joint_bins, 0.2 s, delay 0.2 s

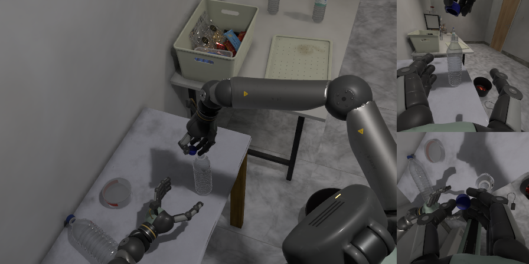R joints 126 1 -131 74 -35 43 -102, 640 62 300, 9 31 -95, 20 -94 -28, 26, tips 0 -22 145, 23 15 146, 0 22 147, -23 15 146. L joints 25 63 -53 108 -3 22 143, 565 137 183, 51 -86 -7, -86 -51 -2, 110, tips 0 64 145, 23 -63 147, 0 -63 147, -23 -62 147. Torso joints 709. Camera -94 285 1296, 61 -20 -77, -38 -92 -6

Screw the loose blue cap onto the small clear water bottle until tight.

126 112 113 113 120 141 76 22 128 128 128 128 127 128 128 127 128 128 128 128 121 112 126 126 144 110 117 222 128 128 128 128 128 128 128 128 128 128 128 128 128
